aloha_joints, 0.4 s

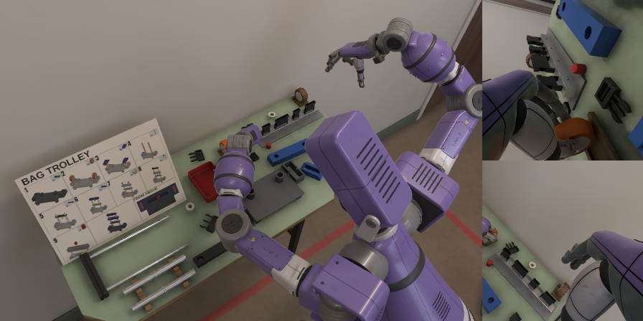R joints 43 112 25 99 109 -82 18, 441 -398 332, 0 0 -100, 100 0 0, 96, tips 15 -12 123, 24 105 124, 6 106 125, -10 40 66. L joints 114 4 -81 64 85 -41 -66, 658 -173 53, 64 -17 -75, 27 96 1, 18, tips 15 -31 123, 23 -64 125, 6 -64 124, -10 -41 59. Torso joints 304. Base. Camera 59 634 1223, 37 -49 -79, -77 -63 3
[1.997, 0.078, -1.408, 1.112, 1.478, -0.708, -1.144, 0.19, 0.015, -0.031, 0.123, 0.023, -0.064, 0.125, 0.006, -0.064, 0.124, -0.010, -0.041, 0.059, 0.744, 1.963, 0.442, 1.731, 1.897, -1.430, 0.318, 1.00, 0.015, -0.012, 0.123, 0.024, 0.105, 0.124, 0.006, 0.106, 0.125, -0.010, 0.040, 0.066, 0.304, 0.000, 0.000, 0.000]

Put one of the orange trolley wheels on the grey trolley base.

[2.090, 0.090, -1.404, 1.217, 1.549, -0.874, -0.964, 0.04, 0.018, -0.057, 0.113, 0.021, -0.049, 0.120, 0.005, -0.051, 0.119, -0.010, -0.043, 0.056, 0.744, 1.960, 0.439, 1.735, 1.893, -1.429, 0.320, 1.00, 0.015, -0.012, 0.123, 0.023, 0.106, 0.124, 0.006, 0.106, 0.125, -0.010, 0.040, 0.066, 0.305, 0.000, 0.000, 0.000]
